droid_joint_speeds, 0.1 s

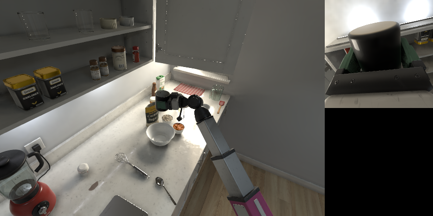R joints 28 125 162 153 43 -59 145, 735 -299 459, 96 16 -22, -16 99 0, 77. Camera 364 374 941, 40 -72 -57, -86 -51 4

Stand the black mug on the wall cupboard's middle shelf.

[-0.18, 0.12, 0.069, 0.069, -0.14, 0.06, 0.16, 0.29]
